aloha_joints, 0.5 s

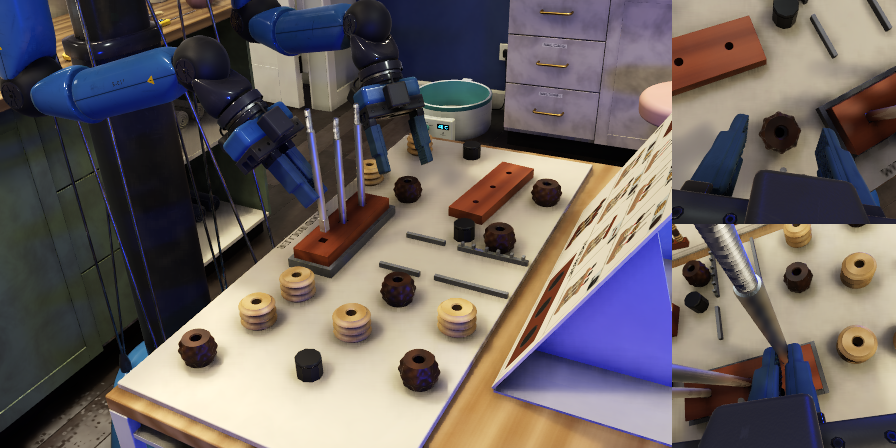R joints -22 -11 117 -5 -62 14, 495 -72 116, 68 18 -71, 18 -98 -8, 9. L joints -5 -12 116 10 -72 -18, 468 146 72, 50 -21 -84, -38 -92 0, 62. Torso joints 780. Base. Camera 1149 -620 559, -64 58 -50, 70 71 -7
[-0.081, -0.217, 2.020, 0.181, -1.252, -0.318, 0.66, -0.376, -0.191, 2.046, -0.096, -1.078, 0.239, 0.09, 0.780, 0.000, 0.000, 0.000]

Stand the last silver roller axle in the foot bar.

[-0.082, -0.217, 2.021, 0.181, -1.252, -0.317, 0.66, -0.400, -0.221, 2.044, -0.108, -1.043, 0.154, 0.00, 0.780, 0.000, 0.000, 0.000]
